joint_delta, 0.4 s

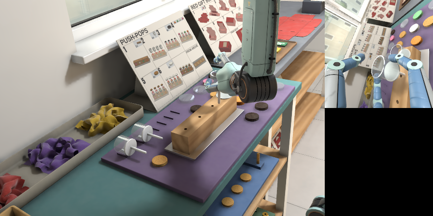R joints -48 36 135 -92 80 -5, 383 98 194, 74 -62 -27, -20 17 -96, 60, tips 0 -45 147, 32 15 147, -31 12 146. Torso joints 280. Base. Camera -99 985 651, 55 -68 -48, -81 -58 -10

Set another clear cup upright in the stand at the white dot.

R511517458498504455485t500500500i481497495m518499495
